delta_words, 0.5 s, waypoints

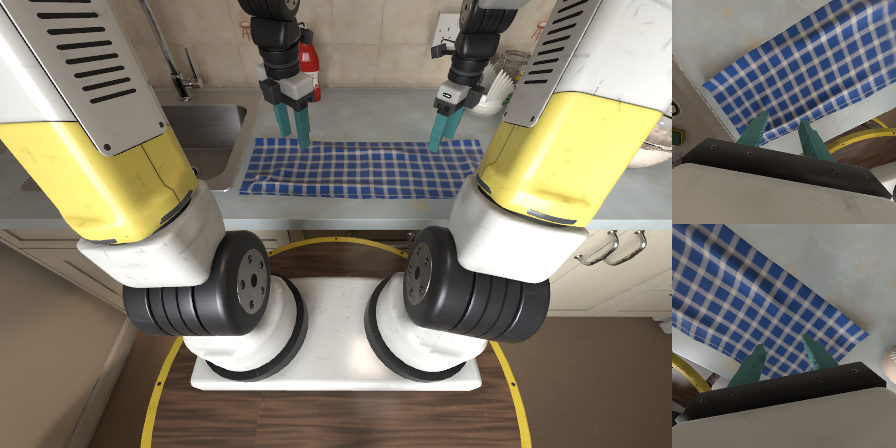R 261 400 576, 0 100 0, 69 0 73, 64. L -93 361 531, 2 100 6, 73 3 -68, 52. Head 0 52. Camera 1395, 0 79 61, 100 0 0

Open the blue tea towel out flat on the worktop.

R left 121 up 1 away 58 cw 32 close 4 L right 126 down 25 near 28 tipaway 4 ccw 30 tipright 3 open 9
